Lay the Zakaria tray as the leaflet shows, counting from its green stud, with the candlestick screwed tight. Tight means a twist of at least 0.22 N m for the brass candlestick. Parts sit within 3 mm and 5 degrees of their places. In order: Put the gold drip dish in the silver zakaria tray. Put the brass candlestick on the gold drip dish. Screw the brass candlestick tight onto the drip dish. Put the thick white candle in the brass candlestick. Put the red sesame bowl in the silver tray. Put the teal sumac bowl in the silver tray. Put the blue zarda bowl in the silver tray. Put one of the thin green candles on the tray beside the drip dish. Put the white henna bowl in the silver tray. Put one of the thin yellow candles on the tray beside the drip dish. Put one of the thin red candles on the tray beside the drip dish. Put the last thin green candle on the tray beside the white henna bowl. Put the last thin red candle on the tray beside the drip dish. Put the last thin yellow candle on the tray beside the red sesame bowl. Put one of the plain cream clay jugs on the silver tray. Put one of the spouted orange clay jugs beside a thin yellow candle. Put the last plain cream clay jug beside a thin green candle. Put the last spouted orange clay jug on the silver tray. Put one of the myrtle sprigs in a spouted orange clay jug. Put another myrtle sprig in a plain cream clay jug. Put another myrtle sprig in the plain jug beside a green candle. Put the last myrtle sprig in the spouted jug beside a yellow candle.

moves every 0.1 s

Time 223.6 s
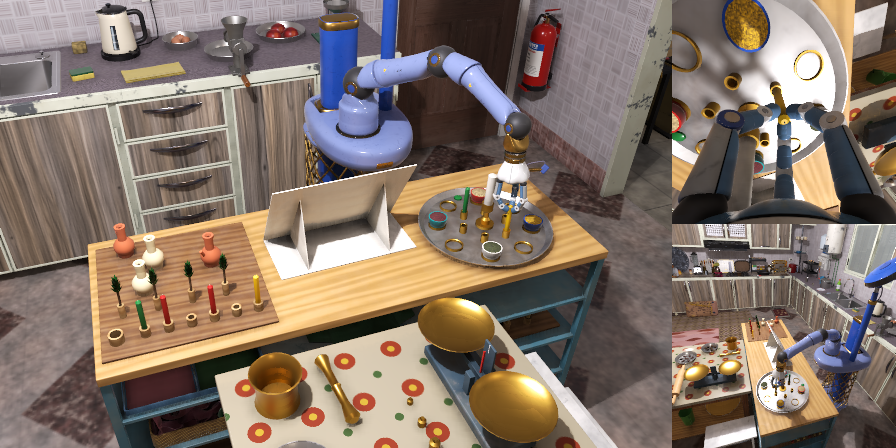C536 R628770637506599486456490411009t500487646i510506646m489507645e579688711

R500499500t500501500i499500500m501500500
R500498500t500499500i501500500m499500500
Rt500498500i501501500m499501500
R500498500t500498499i502501499m499501499
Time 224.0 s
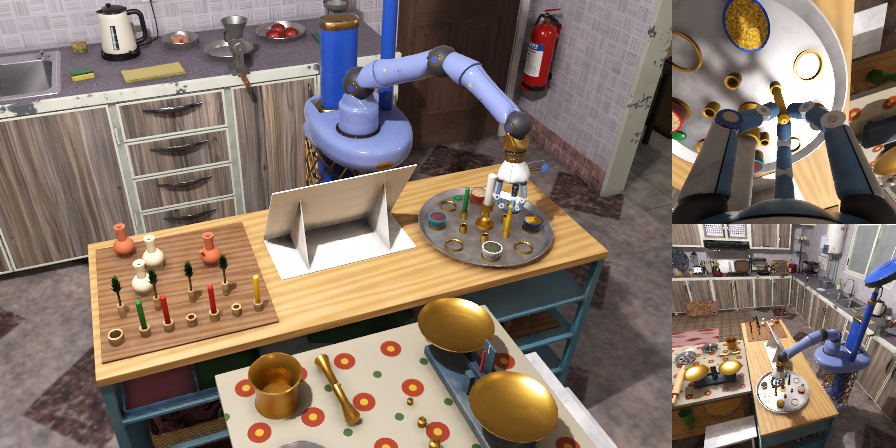C536 R628770637506599486456489411013t500485646i511506646m487508646e579688711

R500498500t500497500i502501500m498501500
R500493500t500492500i508505500m493504500
R499487500i508505501m493504501
R493481497
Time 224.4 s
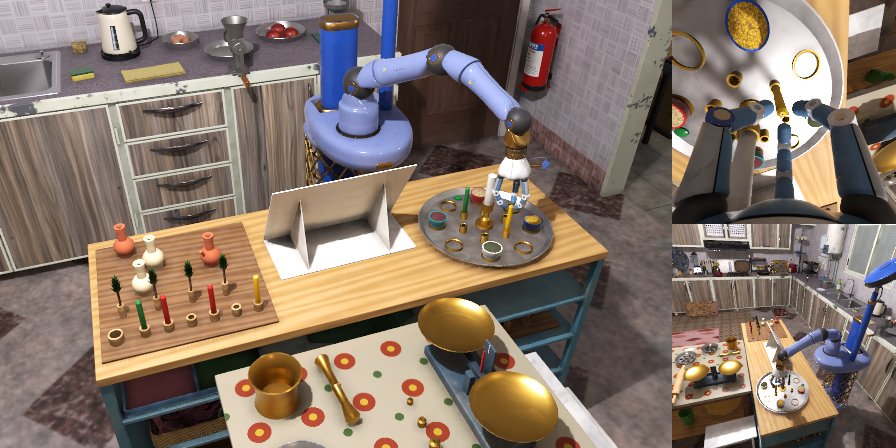C536 R627766636506599485456489411027t500477646i518511646m482511646e579686711

R485477492500501500500
R474477486500502500500i502501500m498501501
R466479481500502500500
R461482478500502500500
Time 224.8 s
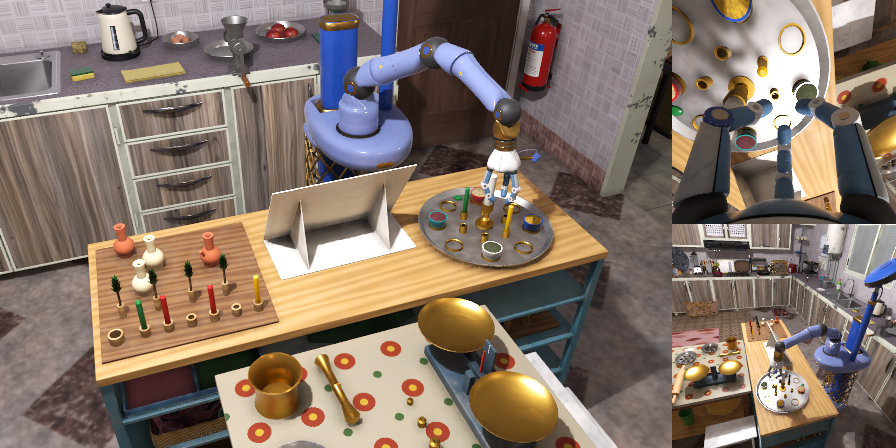C536 R615756630506599485454489412031t500476646i521512647m480512647e573680710

R459484478500503500500
R459486478
R459489478500502501500
R459492477500503501500
